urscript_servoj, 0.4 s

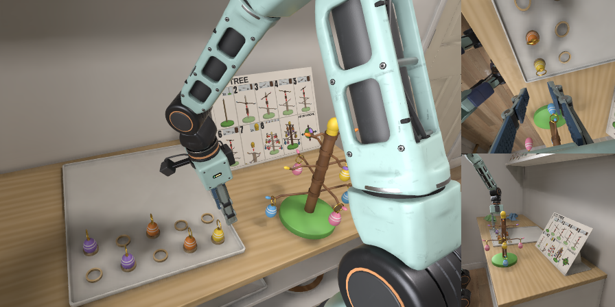R joints -3 28 12 121 -35 43 -46, 421 7 886, -2 -31 -95, 100 -4 -1, 44. Torso joints 357. Base. Camera -60 279 1424, 72 -41 -57, -45 -89 7
servoj([-0.0487, 0.4926, 0.2125, 2.1126, -0.6072, 0.7451, -0.7984])
rq_move(175)
set_torso([0.357])
set_base([0.000, 0.000, 0.0000])

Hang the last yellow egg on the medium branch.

servoj([-0.1771, 0.6093, 0.1856, 2.0215, -0.6699, 0.7902, -0.6572])
